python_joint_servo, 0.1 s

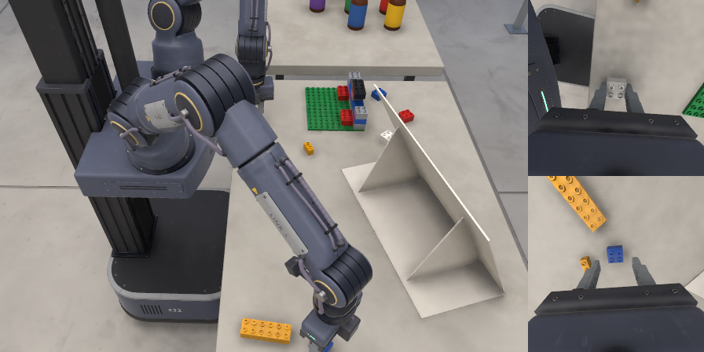R joints 33 40 -17 73 -4 54 -4, 429 -573 57, 0 0 -100, 63 77 0, 56. L joints -21 43 8 136 -66 26 10, 268 75 20, -1 0 -100, 99 13 -1, 30. Torso joints 455. Base. Camera 328 -894 851, -2 67 -75, 100 3 0
right.servo_j([0.577, 0.702, -0.296, 1.277, -0.065, 0.935, -0.065])
right.gripper.move(0.056)
left.servo_j([-0.361, 0.754, 0.143, 2.375, -1.155, 0.450, 0.182])
left.gripper.move(0.030)
torso.move(0.455)
base.move(0.000, 0.000, 0.000)

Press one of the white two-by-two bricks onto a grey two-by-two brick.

right.servo_j([0.577, 0.701, -0.296, 1.277, -0.065, 0.935, -0.065])
left.servo_j([-0.311, 0.648, 0.246, 2.380, -1.010, 0.546, 0.048])
left.gripper.move(0.000)
